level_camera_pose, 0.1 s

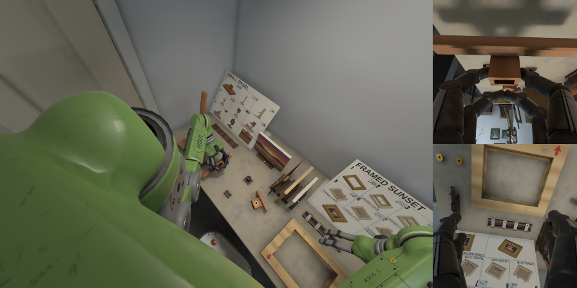R 425 645 9, 0 100 0, -75 0 66, 126, tips 18 -74 147, 18 74 147, -18 74 147, -18 -74 147. L 28 756 384, 40 80 -46, 76 0 65, 36, tips 19 25 146, 18 -27 146, -18 -5 140, -18 5 140. Base. Head 42 55. Camera 855, 0 82 57, 100 0 0
R606661252500600500425500566126t500500500i500500500m500500500r500500500 L507689346540580454576500565036t500500500i500500500m500500500r500500500 B500500500 E500500

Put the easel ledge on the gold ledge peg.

L511679347543583465568496573021t500471488i500542481m500517491r500483491
